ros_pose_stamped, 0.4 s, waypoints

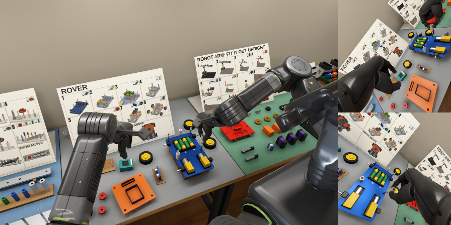R 425 30 130, 0 0 -100, 99 -12 0, 2, tips 16 34 124, 16 57 125, 7 45 63, -10 43 56, -22 42 51. L 444 317 192, 0 0 -100, -80 60 0, 16, tips 15 -25 124, 15 -69 126, 6 -44 74, -10 -40 66, -21 -39 60. Base. Camera -50 439 758, 67 -37 -64, -48 -88 0
right_pose: {position: {x: 0.4250, y: 0.0303, z: 0.1304}, orientation: {x: 0.748, y: 0.664, z: 0.000, w: 0.001}}
right_gripper: {position: 0.0025}
right_thumb: {thumb_x: 0.0157, thumb_y: 0.0337, thumb_z: 0.1239}
right_index: {index_x: 0.0164, index_y: 0.0574, index_z: 0.1254}
right_middle: {middle_x: 0.0066, middle_y: 0.0449, middle_z: 0.0626}
right_ring: {ring_x: -0.0100, ring_y: 0.0430, ring_z: 0.0557}
right_little: {little_x: -0.0218, little_y: 0.0418, little_z: 0.0511}
left_pose: {position: {x: 0.4441, y: 0.3168, z: 0.1922}, orientation: {x: 0.447, y: -0.895, z: 0.001, w: 0.001}}
left_gripper: {position: 0.0161}
left_thumb: {thumb_x: 0.0149, thumb_y: -0.0251, thumb_z: 0.1243}
left_index: {index_x: 0.0152, index_y: -0.0687, index_z: 0.1256}
left_middle: {middle_x: 0.0064, middle_y: -0.0436, middle_z: 0.0738}
left_ring: {ring_x: -0.0099, ring_y: -0.0398, ring_z: 0.0659}
left_little: {little_x: -0.0213, little_y: -0.0387, little_z: 0.0596}
base: {forward: 0.0000, left: 0.0000, turn_left: 0.000}

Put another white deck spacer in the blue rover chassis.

right_pose: {position: {x: 0.4236, y: 0.0319, z: 0.1282}, orientation: {x: 0.748, y: 0.664, z: 0.000, w: 0.003}}
right_gripper: {position: 0.0000}
right_thumb: {thumb_x: 0.0162, thumb_y: 0.0425, thumb_z: 0.1215}
right_index: {index_x: 0.0179, index_y: 0.0484, index_z: 0.1225}
right_middle: {middle_x: 0.0066, middle_y: 0.0449, middle_z: 0.0625}
right_ring: {ring_x: -0.0101, ring_y: 0.0433, ring_z: 0.0555}
right_little: {little_x: -0.0214, little_y: 0.0417, little_z: 0.0511}
left_pose: {position: {x: 0.4440, y: 0.3167, z: 0.1922}, orientation: {x: 0.447, y: -0.895, z: 0.001, w: 0.000}}
left_gripper: {position: 0.0162}
left_thumb: {thumb_x: 0.0149, thumb_y: -0.0246, thumb_z: 0.1241}
left_index: {index_x: 0.0152, index_y: -0.0683, index_z: 0.1253}
left_middle: {middle_x: 0.0062, middle_y: -0.0437, middle_z: 0.0737}
left_ring: {ring_x: -0.0099, ring_y: -0.0398, ring_z: 0.0658}
left_little: {little_x: -0.0210, little_y: -0.0392, little_z: 0.0593}
